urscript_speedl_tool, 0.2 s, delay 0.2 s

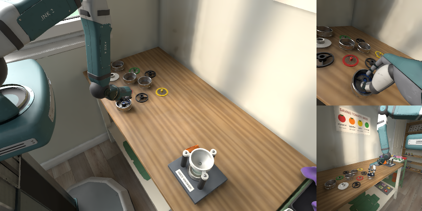R -177 667 674, -18 95 26, 81 0 59, 13, tips 15 27 124, 16 66 125, 7 43 74. Camera 718, 0 72 69, 100 0 0

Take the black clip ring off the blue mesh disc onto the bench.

speedl(in_tool([-0.004, -0.003, 0.000, 0.01, 0.03, 0.01]), a=5)
rq_move(217)
set_thumb([0.000, 0.000, 0.000])
set_index([0.000, 0.000, 0.000])
set_middle([0.000, 0.000, 0.000])
